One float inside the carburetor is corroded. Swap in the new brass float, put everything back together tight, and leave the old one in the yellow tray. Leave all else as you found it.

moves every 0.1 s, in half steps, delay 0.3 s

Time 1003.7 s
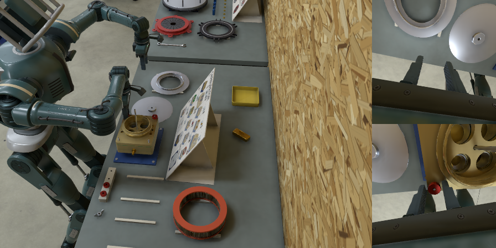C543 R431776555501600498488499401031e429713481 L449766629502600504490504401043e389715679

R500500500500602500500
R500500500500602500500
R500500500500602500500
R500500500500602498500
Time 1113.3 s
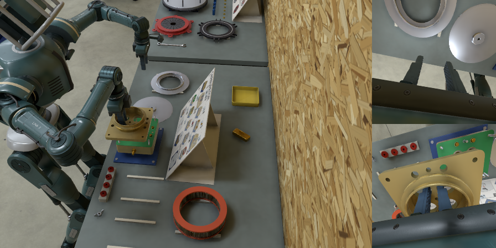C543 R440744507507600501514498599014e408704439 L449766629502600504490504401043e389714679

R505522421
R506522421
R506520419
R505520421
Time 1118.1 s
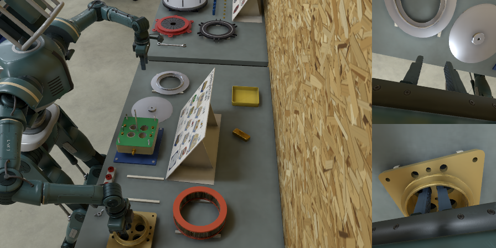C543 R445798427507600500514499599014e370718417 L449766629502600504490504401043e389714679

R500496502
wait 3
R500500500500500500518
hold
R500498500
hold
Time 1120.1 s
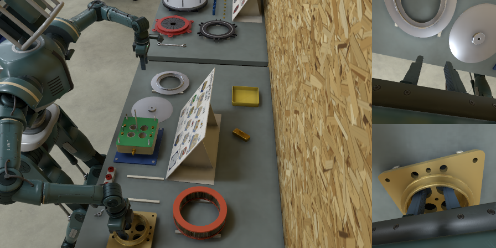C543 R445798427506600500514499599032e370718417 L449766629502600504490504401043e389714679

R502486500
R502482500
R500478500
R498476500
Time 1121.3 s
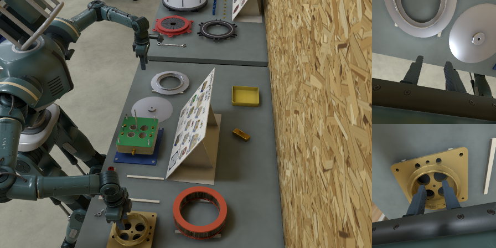C543 R445783430507600500514499599032e367714416 L449766629502600504490504401043e389714679

R488478582e518494502
R488480584
R488478584
R486478582
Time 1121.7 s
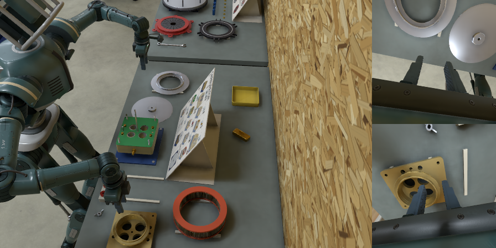C543 R443778443507600500514499599032e368714417 L449766629502600504490504401043e389714679

R486480582
R488480584
R490478583
R488480582
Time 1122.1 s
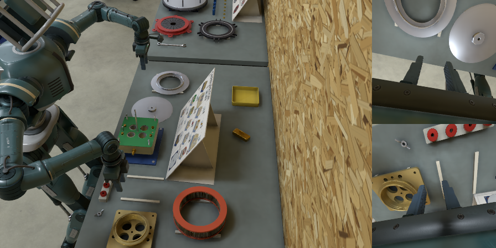C543 R440773461507600500514499599032e374714418 L449766629502600504490504401043e389715679

R488482582
R488480582
R490482581
R493484577
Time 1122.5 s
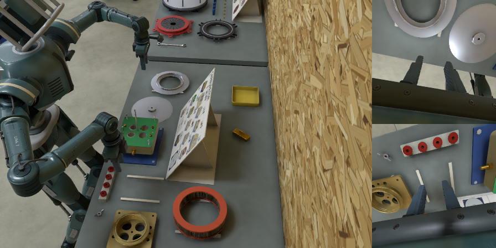C543 R437769480507600500514499599032e385715422 L449766629502600504490504401043e389716679

R499488574
R505494574
R509498571
R511500571e552490555
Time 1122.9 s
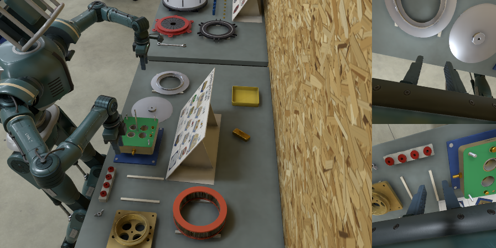C543 R435765498507600500514499599032e398715430 L449766629502600504490504401043e389716679

R513502571
R513502571
R510504567
R510504561
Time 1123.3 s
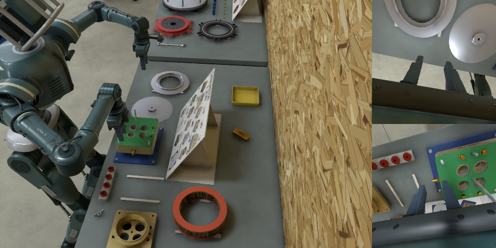C543 R437764514506600500514499599032e411715443 L449766629502600504490504401043e389715679

R509508549
R508510537
R506512526
R506514518
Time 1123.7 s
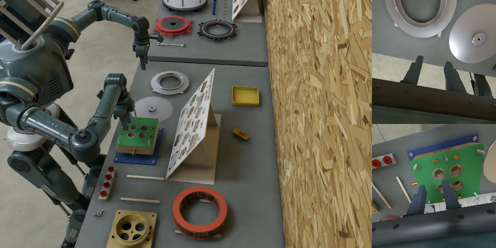C543 R439765529506600500514499599032e420715456 L449766629502600504490504401043e389714679

R505516512
R503516506
R500516502
R500518502
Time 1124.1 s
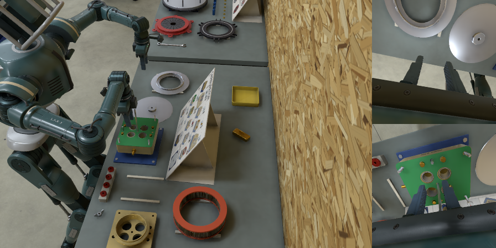C543 R441767535506600500514499599032e423717462 L449766629502600504490504401043e389714679

R500518500
R500514500
R500508500
R500506500
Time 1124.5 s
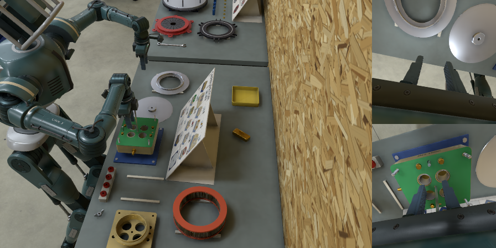C543 R441771536506600500514499599032e423719463 L449766629502600504490504401043e389714679

hold
hold
hold
hold
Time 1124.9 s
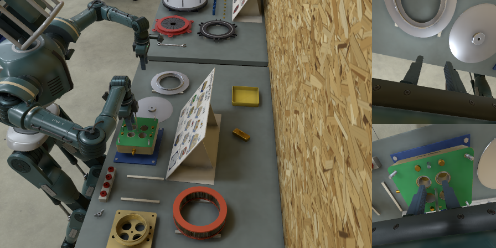C543 R441773536506600500514499599032e423720463 L449766629502600504490504401043e389714679

R500502500500500500497
R500506500
R500508500500500500496
R500510500500500502500
R500510498500500502497
R500510498500500502500
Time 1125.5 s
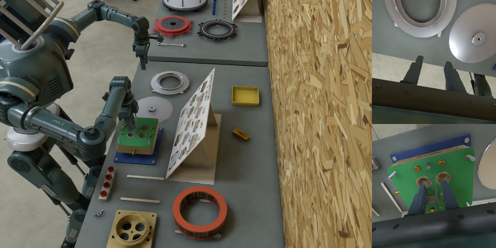C543 R441774536506600500514499599027e422720463 L449766629502600504490504401043e389714679

R500510500
R500510500
R500508500500500502500
R500506500
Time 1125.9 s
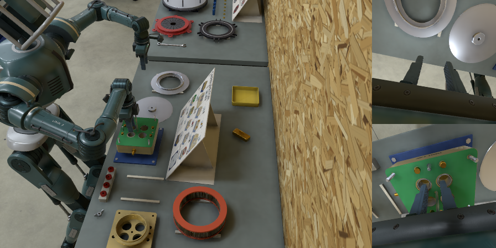C543 R441777536505600501514499599024e422722463 L449766629502600504490504401043e389714679

R500504500500500500503
hold
R500500500500500500495
hold
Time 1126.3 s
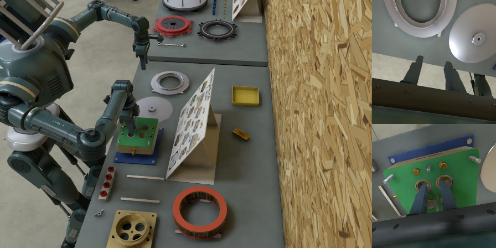C543 R441778536504600501514499599025e422723463 L449766629502600504490504401043e389714679

hold
hold
hold
hold
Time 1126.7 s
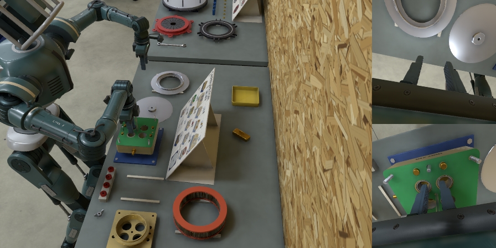C543 R441778536504600501514499599022e422723463 L449766629502600504490504401043e389714679

R500502500
hold
R498502500
R498504500
hold
R500504500
hold
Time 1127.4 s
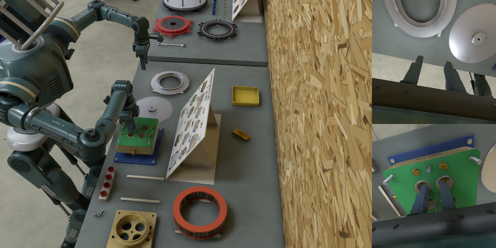C543 R441779536504600501514499599022e422723463 L449766629502600504490504401043e389714679

R500502500
R500502500
hold
R498502500
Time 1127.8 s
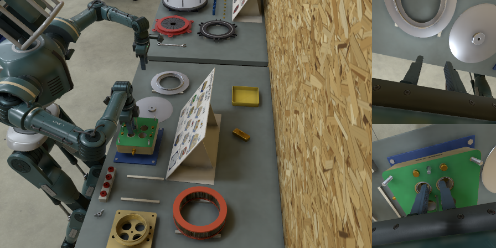C543 R441779536504600501514499599022e422723463 L449766629502600504490504401043e389714679

hold
R500500500
hold
hold
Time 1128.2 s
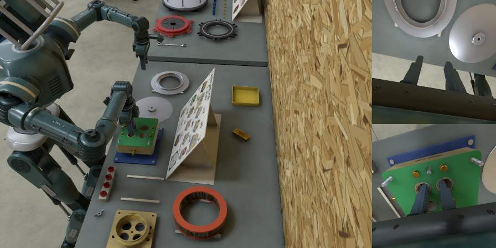C543 R441780536504600501514499599022e422723463 L449766629502600504490504401043e389714679

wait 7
R500502500
hold
R500504500
hold
R500506498
hold
hold
hold
hold
R502504500
hold
R500502500
hold
R500500500
hold
hold
R500498500
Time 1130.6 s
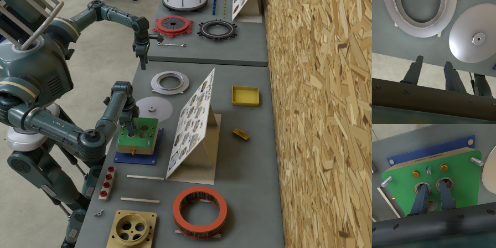C543 R441780536504600501514499599022e422723463 L449766629502600504490504401043e389714679

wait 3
R500502500
R500504500
hold
hold
R500502500500500500497
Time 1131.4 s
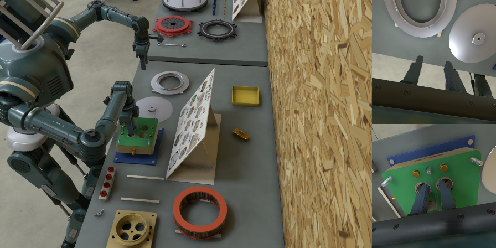C543 R441780536504600501514499599022e422723463 L449766629502600504490504401043e389714679

hold
R500502498
R500502498500500500497
hold
hold
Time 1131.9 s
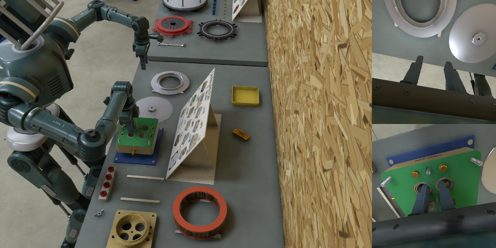C543 R441780536504600501514499599020e422723463 L449766629502600504490504401043e389714679

hold
hold
R498500498
hold
hold
R498498498
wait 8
R498496498
hold
hold
hold
hold
hold
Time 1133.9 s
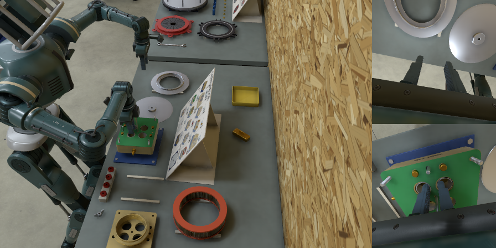C543 R441780536505600501514498599018e422723463 L449766629502600504490504401043e389714679

hold
R498494498
hold
hold
R500498498500500502497
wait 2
R500500502500500500497
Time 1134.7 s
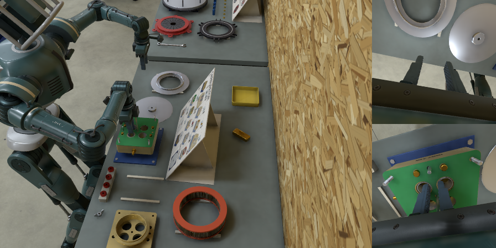C543 R441779536504600501514499599017e422723463 L449766629502600504490504401043e389714679

hold
R500500500500500500497
hold
R500500500500500500497
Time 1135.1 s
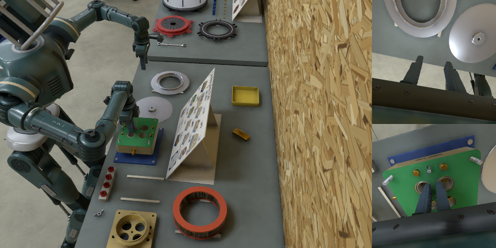C543 R441779536504600501514499599011e422723463 L449766629502600504490504401043e389714679

R500500500500500500512
hold
hold
hold
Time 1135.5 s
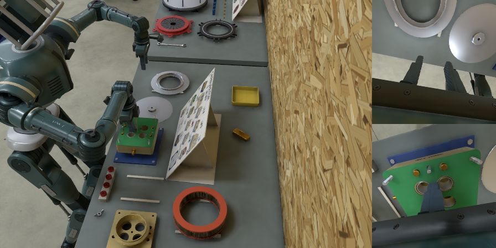C543 R441779536504600501514499599000e422723463 L449766629502600504490504401043e389714679

hold
hold
hold
hold
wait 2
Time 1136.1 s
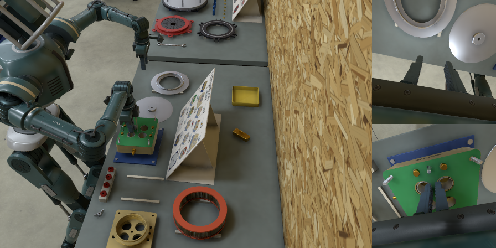C543 R441779536504600501514499599012e422723463 L449766629502600504490504401043e389714679

hold
hold
hold
R498500500
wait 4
R500502500
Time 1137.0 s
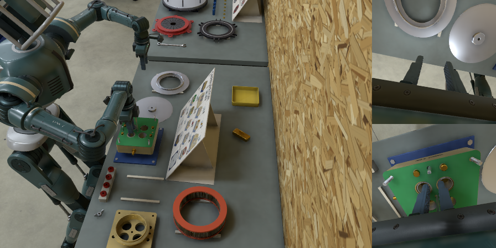C543 R441779536504600501514499599018e422723463 L449766629502600504490504401043e389714679

hold
R500502500
R500502500
hold
R500502500
hold
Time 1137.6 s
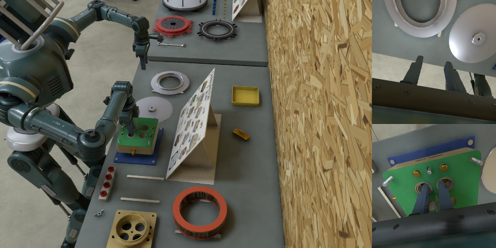C543 R441780536504600501514499599018e422723463 L449766629502600504490504401043e389714679

R500502500
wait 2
R500502500500500500497
R500502500500500500509
R500502500500500500509
R500502500500500500497
R500502500500500500496
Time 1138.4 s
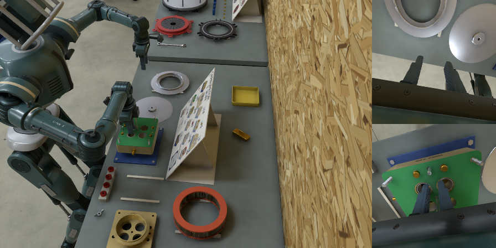C543 R441780536504600501514499599015e422724463 L449766629502600504490504401043e389714679

hold
hold
R498502500
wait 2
R498502500500500500497
hold
R498500500
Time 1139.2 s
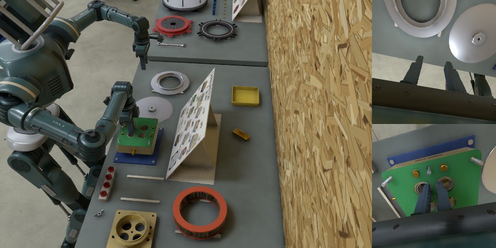C543 R441780536504600501515499599013e422724463 L449766629502600504490504401043e389714679

R500498500
hold
R498496500
R498496500
R496496500500500500497
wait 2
R502500500500500500497
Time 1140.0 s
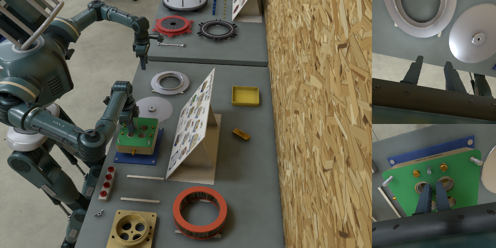C543 R440779536504600501514499599010e422723463 L449766629502600504490504401043e389714679

hold
R500500500
hold
hold
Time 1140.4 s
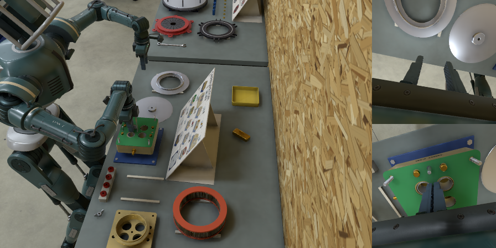C543 R440779536504600501515499599000e422723463 L449766629502600504490504401043e389714679

hold
R498494498500492500500
R496488496500484500507
R497486494500482500500
R497488494500480500504
R498488496500478500500
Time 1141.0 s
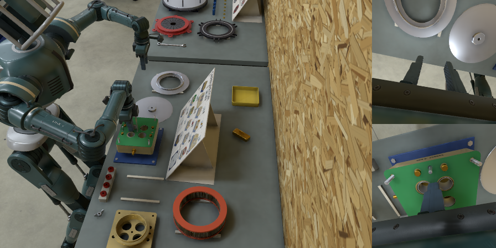C543 R440778536504600501510498599000e422723462 L449766629502600504490504401043e389714679

R498488496500478500504
R499490494500478500500
R499490492500476500500
R499490492500474500500
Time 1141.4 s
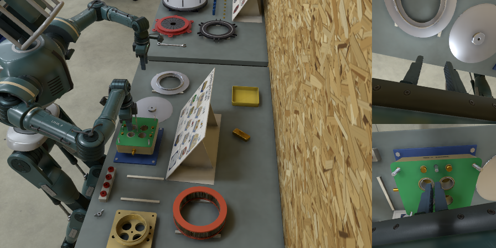C543 R440775535504600502495498600009e421721461 L449766629502600504490504401043e389714679

R499492494500474500504
R499492494500474500500
R501492492500472500500
R501492490500472500500
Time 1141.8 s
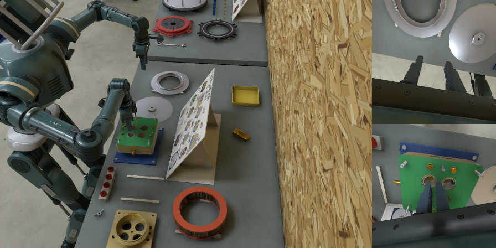C543 R439773533504600502476499597013e421719459 L449766629502600504490504401043e389714679

R501494492498470500504
R503494492498470500500
R505494491500470502500
R505494491500468500500
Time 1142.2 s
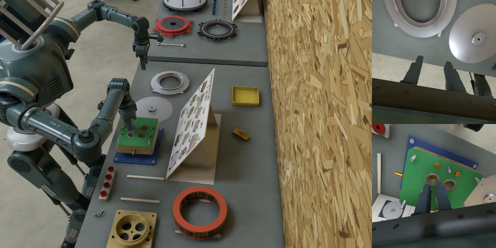C543 R439771532504600503455499589017e420718457 L449766629502600504490504401043e389714679

R505496491500468500503
R505496491500468500500
R507496491500468500500
R509496493500466500500
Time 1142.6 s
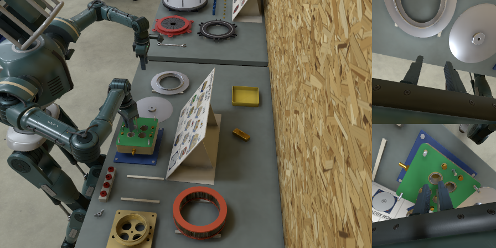C543 R440770530503600503435499576020e419716455 L449766629502600504490504401043e389714679

R510496495500466500500
R510496495500466500500
R510498495500466500500
R510498495500466500500
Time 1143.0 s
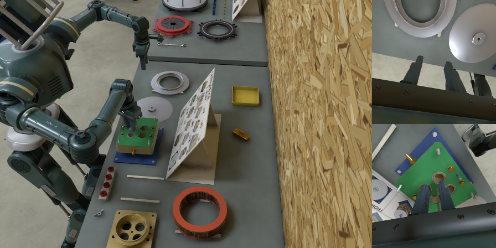C543 R442769529501600504418499557020e419716453 L449766629502600504490504401043e389714679

R510498495500464500500
R510500497500464500500
R512500499500466500500
R512500501500466500500
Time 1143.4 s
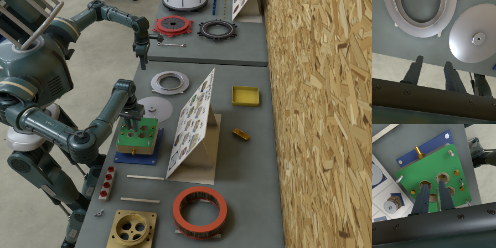C543 R444769528500600504406499533020e418715453 L449766629502600504490504401043e389714679

R510500501500464500500
R510500501500464500500
R512502501500466500500
R512502501500466500500
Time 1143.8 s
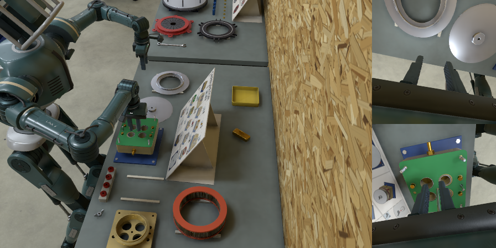C543 R446769528499600504400499506020e419715453 L449766629502600504490504401043e389714679

R510502503500466500500
R509502505500466500500
R509502505500466500500
R511502505500466500500
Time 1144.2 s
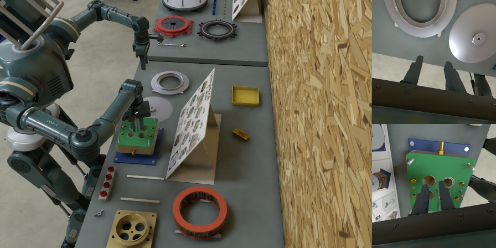C543 R448769528498600504402499479020e419714455 L449766629502600504490504401043e389714679

R509504505500466500500
R507504505500468500500
R509504507500468500500
R509504507500468500500
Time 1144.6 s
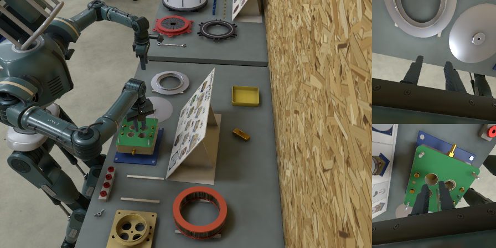C543 R450769529497600503411499454020e420714457 L449766629502600504490504401043e389714679

R507506507500470500500
R505506508500470498500
R505506508500470498500
R503506508500472500500
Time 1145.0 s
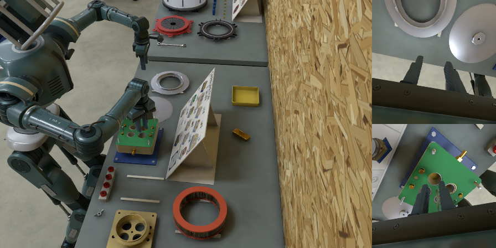C543 R451770530496600502425498434020e422715459 L449766629502600504490504401043e389714679

R503506508500472500500
R503508508500472500500
R503508508500474500500
R501508508500476500500
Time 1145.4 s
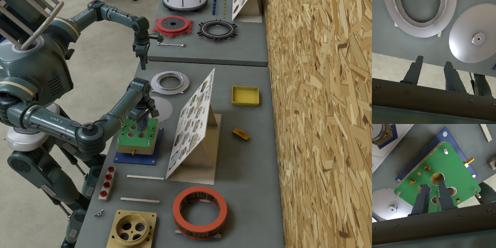C543 R452772532496600501442499419020e423715462 L449766629502600504490504401043e389714679

R501508508500476500500
R501510506500476500500
R499510506500476500500
R499510506500480500500
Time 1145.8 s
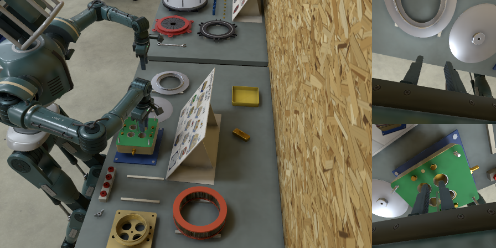C543 R452773533496600500460499409020e424716464 L449766629502600504490504401043e389714679

R499512506500482500500
R498514504500482500500
R496514504500482500500
hold
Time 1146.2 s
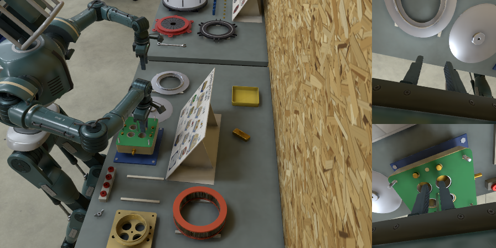C543 R452776534496600500476499403020e424716466 L449766629502600504490504401043e389714679

hold
R500500500500500500500
hold
hold
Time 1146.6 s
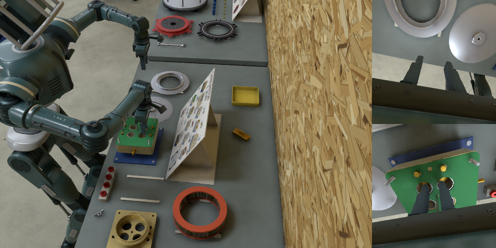C543 R452778535496600499485499401020e424718467 L449766629502600504490504401043e389714679

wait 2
R500502500
R498504500
R498506500500500498500
R498506500
R498506500
R500504500
R500504500
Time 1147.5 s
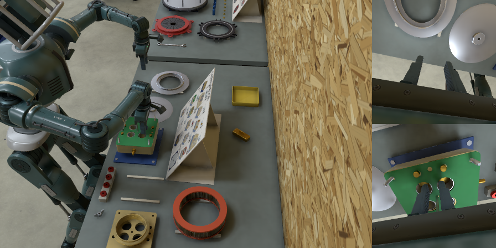C543 R451779535497600499485499401020e424718466 L449766629502600504490504401043e389714679

hold
hold
R500504500500500500506
hold
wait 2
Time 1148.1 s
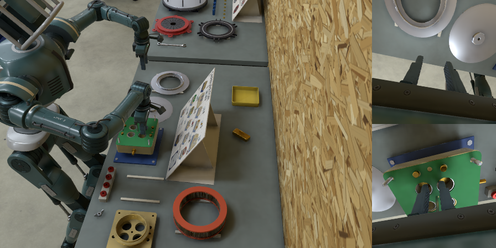C543 R451780535497600499485499401020e424718466 L449766629502600504490504401043e389714679

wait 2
R500500500500500500497
R500500500500500500496
hold
R500500500500500500497
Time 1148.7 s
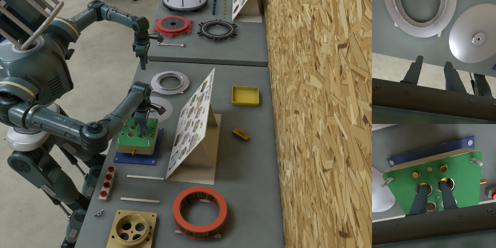C543 R451780535497600499485499401026e424718466 L449766629502600504490504401043e389714679

hold
R500500500500500500497
hold
R500500500500500500497
